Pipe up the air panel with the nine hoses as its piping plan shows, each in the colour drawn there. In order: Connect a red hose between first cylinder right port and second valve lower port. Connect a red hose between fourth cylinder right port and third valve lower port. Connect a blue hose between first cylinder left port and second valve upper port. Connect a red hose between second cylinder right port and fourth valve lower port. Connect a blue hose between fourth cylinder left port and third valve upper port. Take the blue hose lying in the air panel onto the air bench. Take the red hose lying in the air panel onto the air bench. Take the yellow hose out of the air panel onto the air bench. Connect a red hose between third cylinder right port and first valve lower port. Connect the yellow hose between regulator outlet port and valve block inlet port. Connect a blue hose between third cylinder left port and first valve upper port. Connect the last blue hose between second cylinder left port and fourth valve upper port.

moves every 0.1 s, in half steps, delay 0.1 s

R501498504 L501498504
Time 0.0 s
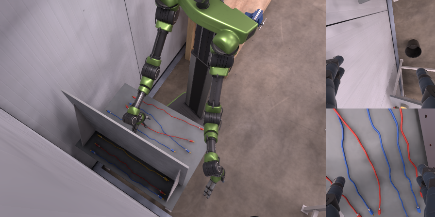C565 R447928415500600500425500433126t500425646i512574647m488574647e468846479 L563879297498588452574533558126t500575645i512426647m488426647e562851396

hold
hold
L500496503
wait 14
R500498506499500501500t500501500i500499500m500499500 L498502507t500499500i500501500m500501500
R492508515496500504500t500509500i500491500m500491500 L492518521494496500500t500491500i500509500m500509500
R483520526491500508500t500512500i500488500m500488500 L483538540492494500500t500488500i500512500m500512500
R474534543488500514500t500511500i500489500m500489500 L473562568486490499500t500489500i500511500m500511500
R469540558484500518500t500510499i500490499m500490499 L465578589483488499500t500489500i500511500m500511500
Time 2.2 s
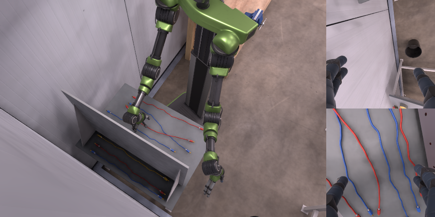C565 R446929416498600499425498434116t500433646i512565647m488565647e469849481 L562882299499587451574534558116t500567646i512434647m488434647e562854399

R466542575482500522500t500511500i500489500m500489500 L461586606483486499500t500489500i500511500m500511500
R465536586482500525500t500511500i500489500m500489500 L461586614484486501500t500489500i500511500m500511500
R466530596483500526500t500512500i500488500m500488500 L464582620486488502500t500489500i500511500m500511500
R469522605483500526500t500511497i500489496m500489496 L465578622487490504500t500489497i500511496m500511496
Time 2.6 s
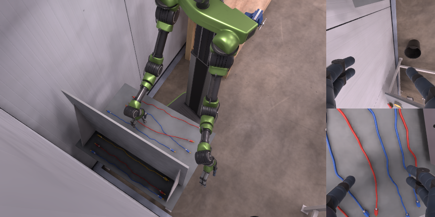C565 R440935426488599490426484434090t500446646i512553647m488553647e473861496 L557895314503582443570539560090t500554646i512447647m488447647e561865416

R472514618485502528500t500511492i500489491m500489491 L466572626490490504500t500489493i500511492m500511492
R476506628487502528500t500513486i500487485m500487485 L465568627493492504500t500488487i500513486m500513486
R480496638490504528500t500512487i500488488m500488488 L456560627495494507500t500488486i500512487m500512487
R484488642493504525500t500511491i500489492m500489492 L446554625498498507500t500489490i500511491m500511491
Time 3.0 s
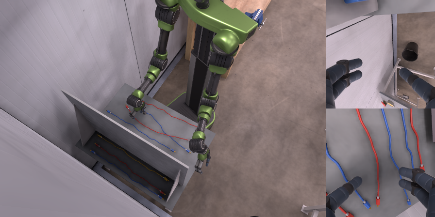C565 R434938445472594481430466437054t500463636i512534636m488534636e484873522 L550908335505578438565545561055t500538637i512465636m488465636e564874442

R488480644498506524500t500510496i500490497m500490497 L437548623501502510500t500489495i500510496m500510496
R492474643503506521500t500509499i500494499m500494499 L431544623501506510500t500490498i500506499m500506499
R500468642506508519500i500495500m500495500 L430542622502508511500t500495500i500505500m500505500
R502462639509508516500t500501500i500499500m500499500 L431540623505508512500t500495500i500505500m500505500
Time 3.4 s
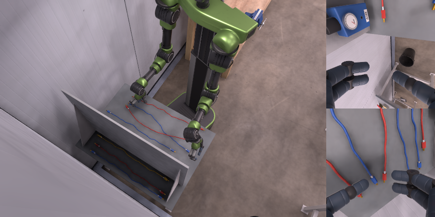C565 R432936465461590480433457439034t500474630i512525631m488525631e493876536 L541915352501578438563548561034t500526629i512475630m488475630e567876453

R506462630511508515500t500505497i500495498m500495498 L434536623508510512500t500498499i500502499m500502499
R508462615511508512500t500502500i500497500m500497500 L437534626509510510500t500491496i500506498m500506498
R509470592509508510500t500505498i500497499m500497499 L441530628514512509500t500497499i500502500m500502500
R508476568507506507500t500509496i500494498m500494498 L445528629515512508500t500494498i500505499m500505499
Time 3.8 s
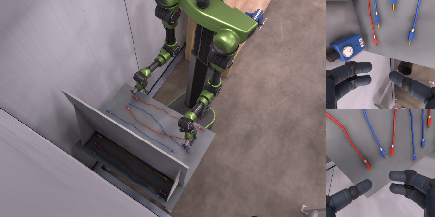C565 R432930486453587485434455440025t500479628i512521630m488521630e503876549 L530921372494580440563550560024t500521628i512479630m488479630e573876464

R505486541t500499501i500500501m500500501 L449524622517512506500t500503502i500499501m500499501
R503492521t500497502i500501501m500501501 L457520610515512505500
R502496509501502501500 L468516589513510505500t500504502
L477510567511508503500i500499501m500499501
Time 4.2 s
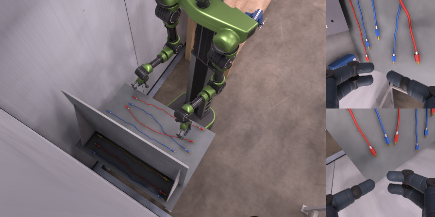C565 R433927495450586489434454440022t500480629i512519630m488519630e508875554 L520926393487584447566547559022t500520629i512481630m488481630e582875469

R501500501 L487506542
L493502522
hold
hold
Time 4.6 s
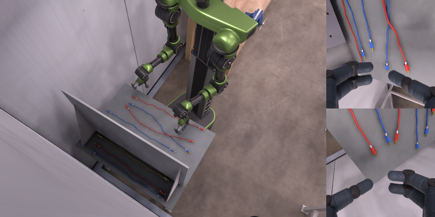C565 R433927495450586490434454441024t500479629i512520630m488520630e508875554 L518927400485586451566545559024t500521629i512480631m488480631e583875469

hold
hold
hold
R501498501
L501498501
R503498503
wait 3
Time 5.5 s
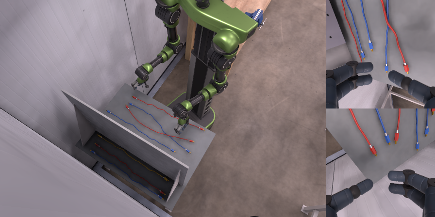C565 R433927495450586490434454441024t500479629i512520630m488520630e508875554 L518927400485586451567545559024t500521629i512480631m488480631e583875469

B501500501
B507496510
B518489526
B531482544
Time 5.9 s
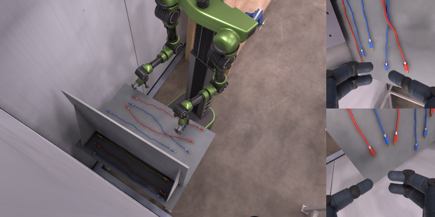C565 R432926493450586488435454439024t500479629i512520630m488520630e507875553 L519927400486586451565546561024t500521629i512480631m488480631e583875469

B540478556
R486506496 B544476561
L493502497500500500500 B543476560
B537480552
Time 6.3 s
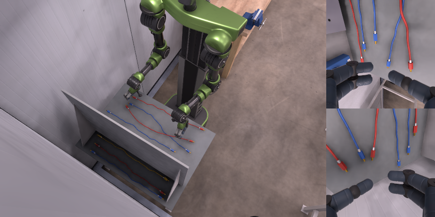C565 R415927465454586479447454428024t500479629i512520630m488520630e477875538 L518927390496586449553545572024t500521629i512480631m488480631e568875471

B526486538
B513493520
hold
hold
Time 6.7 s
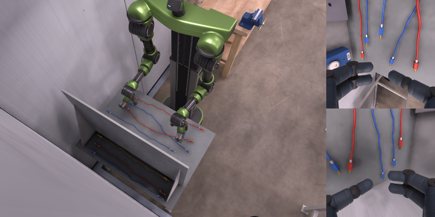C565 R411927453455586476453455424024t500479629i512520630m488520630e468875532 L519927386499586449547545576024t500521629i512480631m488480631e564875471

hold
hold
hold
hold
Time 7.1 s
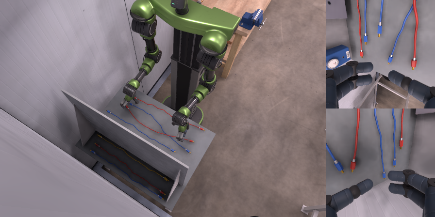C565 R413926455455586476453454425024t500479629i512520630m488520630e468875531 L521927387498586449547546575024t500521629i512480631m488480631e564875471

hold
hold
hold
R487504488504494503500t500494500i500506500m500506500 L500504482500506496500t500506500i500494500m500494500
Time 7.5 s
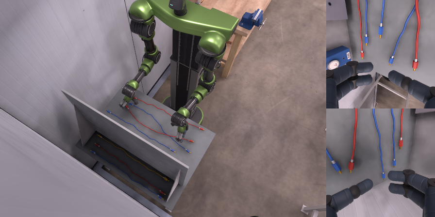C565 R412927454455586476453454425024t500479629i512520630m488520630e468875531 L520927386499586449547546575024t500521629i512480631m488480631e564875471

R470512470510488506500 L494510456499512489500
R447522448518480509500 L488520426499520480500
R437530435521474512500 L482528406499524476500
R431538429525472514500t500499500 L480538401499528471500
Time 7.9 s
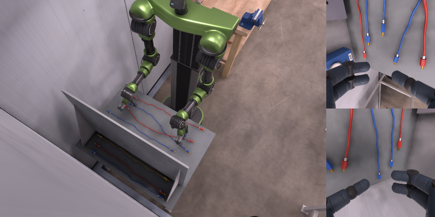C565 R407929450454586478460457419035t500474629i512525630m488525630e465876526 L519929380501586448555543572035t500526629i512474631m488474631e560875467

R434542430527470513500 L479542403499530471500
R440548434528470515500 L479548412498530470500
R445552438525468514500 L479552417498530470500
R450558440525468514500 L476558425498530470500
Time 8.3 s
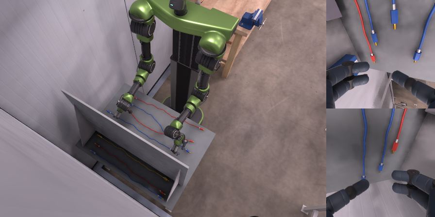C565 R396936438450585483477468408036t500473629i512526630m488526630e458876511 L516936364506585448572532561035t500527629i512474631m488474631e551876454

R454562443525470514500 L474562430499530471500
R461562448525472514500 L475562441498528474500
R469560455522474513500 L478560451499526476500
R477550467516478510500 L482550464499520480500
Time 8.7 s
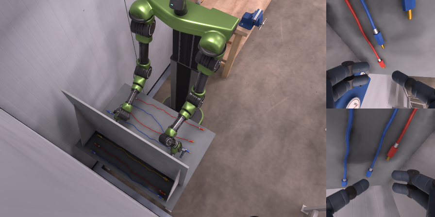C565 R389946429446583486494480402036t500473629i512526630m488526630e452874497 L512946352511584446585520548035t500527629i512474631m488474631e542874442

R486538476513484507500 L486538476499516485500
R492522488 L492522488
hold
hold
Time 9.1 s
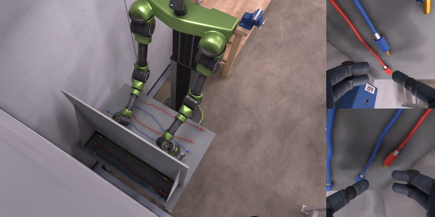C565 R386953425444582487503487401036t500473629i512526630m488526630e449871489 L510953348513582445590513541035t500527629i512474631m488474631e536872435

L500500500
hold
hold
R497508495 L497508495
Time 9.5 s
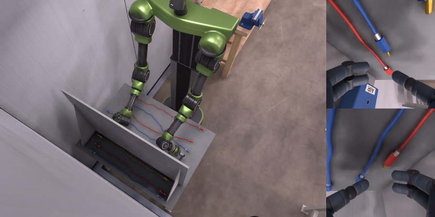C565 R386953425444582487503487401036t500473629i512526630m488526630e449871488 L509953348513582445590513541035t500527629i512474631m488474631e536872434

R492516488500498500500 L492516488
R488522484 L489522483
R487524482 L488524481
R488526486 L489526483
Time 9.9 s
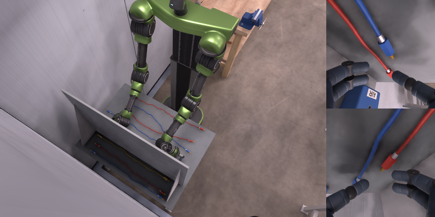C565 R385955423444582487504487401036t500473629i512526630m488526630e447870485 L508956346513582445590513541035t500527629i512474631m488474631e534870432

R493526490 L492526488
R497522495 L496522496
R501518502 L501518502
R510510515 L511512517
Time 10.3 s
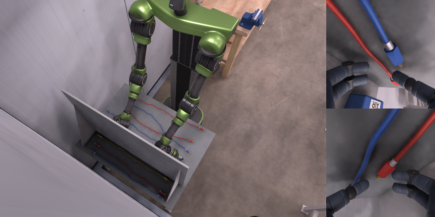C565 R383960421444582487504487401036t500473629i512526630m488526630e445867480 L507960344513582445590513541035t500527629i512474631m488474631e530868427

R520506530 L519506529
R529504544 L526502543
R529500546 L530502547t500502501
R526486534500504496500t500498501 L531502549
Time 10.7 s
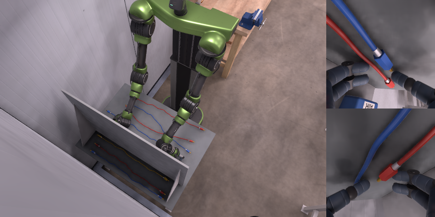C565 R386961425444582487504487401034t500475629i512526630m488526630e446869483 L509961348513582445590513541034t500526628i512474631m488474631e532869430

R520472517498508492500 L529500546t500503502
R518466500496514482500 L526486530503498501500
R521468489494520474500 L521472512507494505500
R525478483491524469500 L523464488513486512500
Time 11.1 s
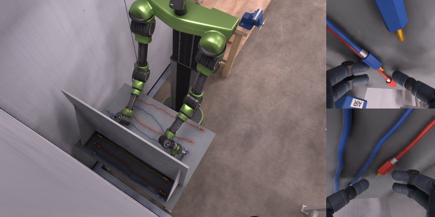C565 R389957428449585489499486401036t500473629i512526630m488526630e449871489 L514960354513583446590513541036t500528630i512474631m488474631e538873437

R529486481490526467500 L528466475520480517500t500500499
R525494483491524469500 L533476468524476522500t500499499
R519498488492522470500 L536486464525474523500
R513500494495518476500 L532494466524476522500
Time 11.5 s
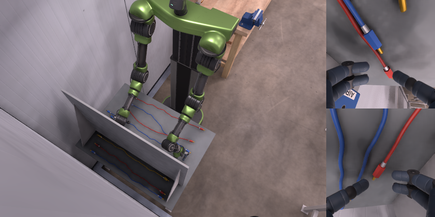C565 R393955425462592490483483403036t500473629i512526630m488526630e447870487 L518955350510589456584516552037t500528630i512474631m488474631e540873436

R507498496496514482500 L527498473521478519500
L518498482519482515500
L512498492514486511500
L505498497508490507500
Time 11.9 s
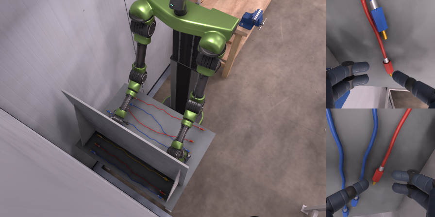C565 R395955424470595491474483405036t500473629i512526630m488526630e444869485 L521955346506594467575517563036t500527629i512474631m488474631e540870428

hold
L501498502501498502500
hold
hold
R498492505504498507500 L503504505500496500500t500496500i500504500m500504500
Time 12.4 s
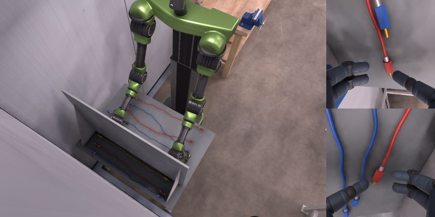C565 R395955424471595491474483405036t500473629i512526630m488526630e444869485 L522955346504595470573518566036t500527629i512474631m488474631e540869425

R496484511505498515500 L504508509500492500500t500495500i500505500m500505500
R491480522511496526500 L505510511500488500500t500495500i500505500m500505500
R487482533512494534500 L506512513500488500500t500498499i500502499m500502499
R485490537513494536500 L504518509500490500500t500492497i500506498m500506498
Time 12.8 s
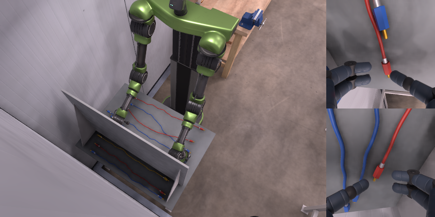C565 R394954425465593493476484404036t500473629i512526630m488526630e445870486 L522957346505595470571518568028t500523629i512478631m488478631e540869425

R486500534512494534500 L504524507t500497499i500502499m500502499
R487506524510494529500 L502522504t500494498i500505499m500505499
R492510515507496523500 L501518502t500503502i500499501m500498501
Lm500498501
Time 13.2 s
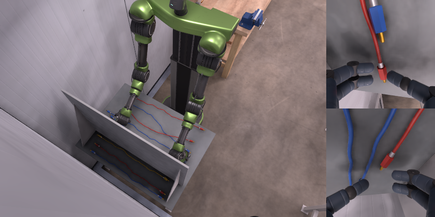C565 R391953430447585498483486402036t500473629i512526630m488526630e449871489 L523960348507595471568517572018t500517627i512482629m488482629e539869424

R500504504
hold
hold
Lt500502501
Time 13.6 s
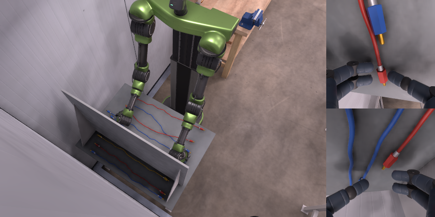C565 R391954431443582499484487402036t500473629i512526630m488526630e449871488 L523961347507595471568517572022t500520629i512481630m488480630e539868423

hold
R501500502 L501502502t500498501i500504500m500504500
R498506496 L501506502t500496501m500505500
R494512492501498502500 L501508502i500505500
R491516487 L501512502t500496501i500505500m500505500
R490520485 L499514503t500497501i500505500m500505500
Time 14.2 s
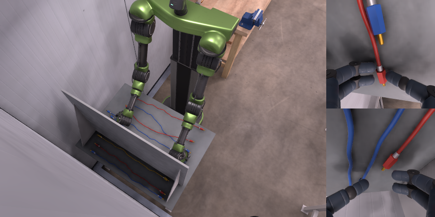C565 R390955431443582498484487402036t500473629i512526630m488526630e449871487 L523961348507595471568517572014t500515628i512484630m488484630e539868423

R493522486 Lt500502501i500499500m500505500
R495524489 L498512501t500503502i500499500m500505500
R497522495 Lt500499500i500503499m500502499
R500518500
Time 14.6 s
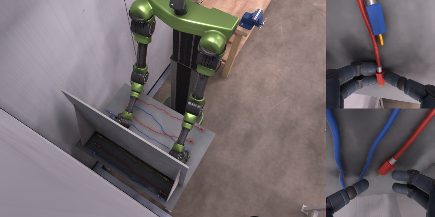C565 R389959428443582498485487402036t500473629i512526630m488526630e446868481 L523962347507595470568517572009t500513627i512486630m488489631e538868422

R511512517 L501508502
R519506529 L502506504
R523492529498502496500 L502504504
R520478517496508491500 L502500504
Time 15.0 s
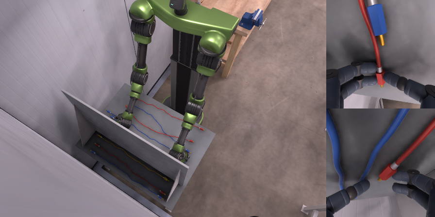C565 R390960429443582498485487402034t500475628i512526630m488526630e447869482 L523962347507595471568517572008t500513626i512486630m488489630e538868422

R516468501492514484500t500497502 L502496504
R516468487488520477500 L502490504
R519478484486524471500 L502484504t500498500i500503499m500502499
R520486481485526470500t500500499 L501476502t500497499m500503498
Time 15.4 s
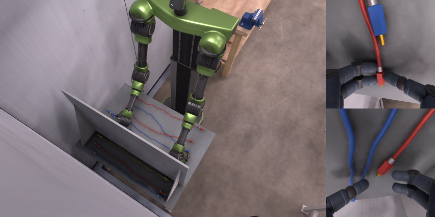C565 R393957430449586499478486404037t500472630i512526630m488526630e448871487 L523962347507595471568517572008t500513628i512487630m488488630e539868423

R519494484485526470500t500501499 L499468503500500500500i500504498
R513498487487522473500 L499464503t500496498m500504498
R507500492489518479500 L499470503t500495498
R504500496492514484500 Li500505498m500505498
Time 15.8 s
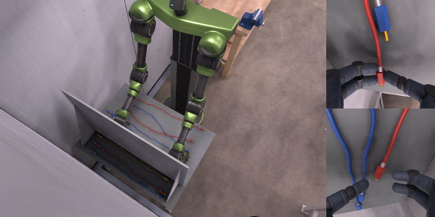C565 R396956427464593498461483410036t500473629i512526630m488526630e445869485 L523957347507595471568517572007t500513628i512488630m488488630e540869426

L501492502t500494497
R503498501497504495500 Li500506497m500506497
R501498502 Lt500493497
Lt500493496i500507496m500507496
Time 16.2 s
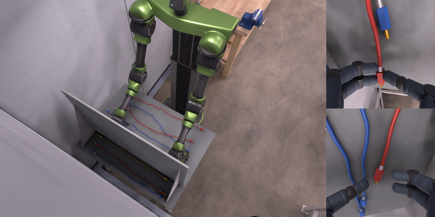C565 R397956427469595497456483412036t500473629i512526630m488526630e444869485 L523956348507595471568517572006t500512628i512488630m488488631e540870426

hold
hold
Lt500492495i500508496m500508495
R500502500496506502500t500505500i500495500m500495500
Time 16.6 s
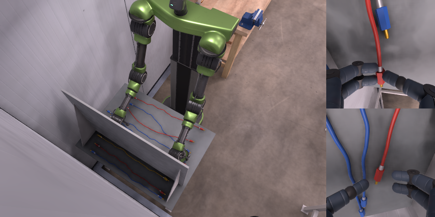C565 R397956427470595497455483412036t500473629i512526630m488526630e444869485 L523955348507595471568517572006t500511627i512488630m488488631e540870426

R497510495493518504500
R497518495489522505500t500505500i500495500m500495500 Lt500491495i500509495m500510495
R498524496t500502499i500498499m500498499
R499524498t500507497i500495498m500495498
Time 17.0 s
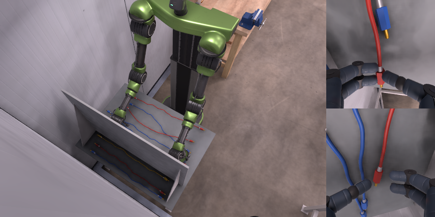C565 R396957426468595496450480416027t500478629i512521630m488521630e443869484 L523956348507595471568517572005t500511627i512488630m488488631e540870426

R500518500498504501500t500502500i500499500m500499500 Lt500490494i500511494m500511493
R502512504501498497500t500505498i500497499m500497499
R507510510506492495500t500497502i500501501m500502501
R509506513508490494500 Lt500489493i500512493m500512492
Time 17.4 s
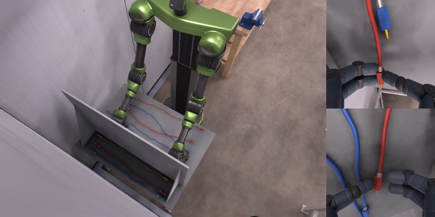C565 R396960425467594496447478418020t500482628i512519629m488519629e443868483 L523956348507595471568517572005t500510626i512488630m488489631e540870426

Rm500502501
Ri500501501 Lt500488492m500513492
R503502505502498499500t500497502
hold
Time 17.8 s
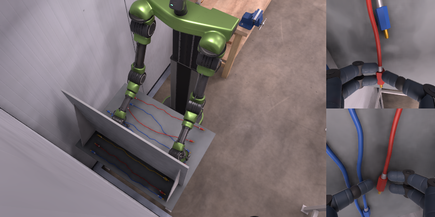C565 R397961427470595498450482415022t500481628i512519630m488520630e442868482 L523956348507595471568517572005t500510626i512488630m488489631e540870426

Rt500496502
hold
R502504504t500503502i500495500m500496501
R502506504t500503501
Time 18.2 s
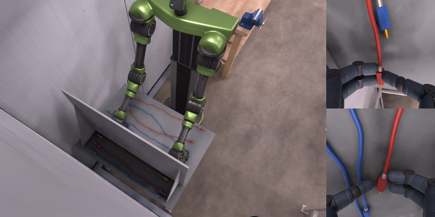C565 R397961427470595498450482415022t500481628i512520631m488520630e442868482 L523956348507595471568517572004t500510626i512488630m488489631e540870426

R501510502t500503501i500495500m500495500
R498514501t500504501i500499500m500495500
R498514501i500501500m500495500
Rt500498502m500495500
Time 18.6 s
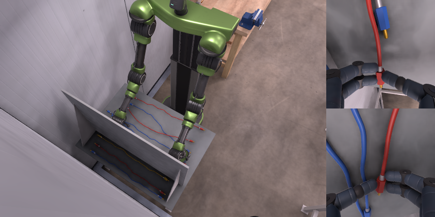C565 R397962427470595498450483415011t500487627i512515631m488514631e442868482 L523955348507595471568517572004t500510626i512488630m488489631e540870426

Rt500497502i500500501m500499499
Rt500500501i500497499m500497498
hold
R499506503
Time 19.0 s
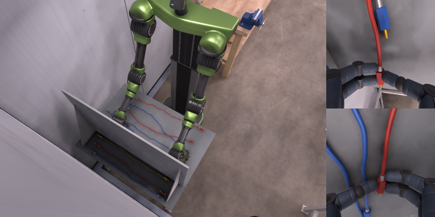C565 R397962427470595498450483415009t500488626i512515630m488513630e442867481 L523956348507595471568517572004t500510626i512488630m488489631e540869426

R499504503
R499500503
R498496501
R499492503
R499486503
